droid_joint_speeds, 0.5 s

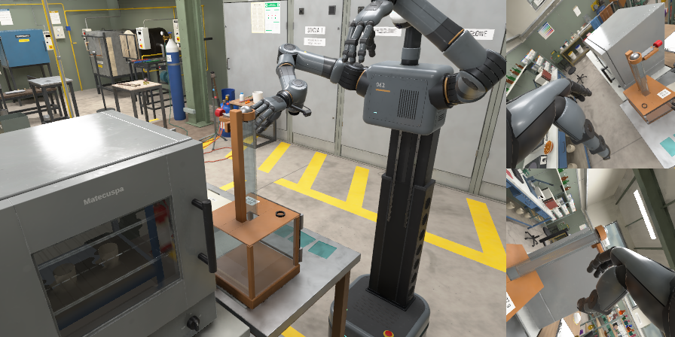R joints 91 91 -104 127 2 -50 82, 637 -244 1346, 63 -30 -71, 77 35 54, 55, tips 17 11 123, 27 82 124, 6 82 124, -16 82 121. L joints 100 48 -40 92 73 -112 58, 568 82 1596, 0 0 -100, -100 0 0, 96, tips 17 13 122, 29 -106 124, 6 -107 125, -18 -107 121. Torso joints 879. Camera 1485 592 1725, -64 -65 -41, -70 71 -3

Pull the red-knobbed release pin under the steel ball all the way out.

[0.47, -0.09, 0.13, -0.40, 1.42, 0.20, -0.51, 0.43, 0.000, 0.000, 0.000, 0.000, 0.000, 0.000, 0.000, 0.000, 0.000, 0.000, 0.000, 0.000, 0.00, 0.00, 0.00, 0.00, 0.00, 0.00, 0.00, 0.00, 0.000, 0.000, 0.000, 0.000, 0.000, 0.000, 0.000, 0.000, 0.000, 0.000, 0.000, 0.000, 0.002]
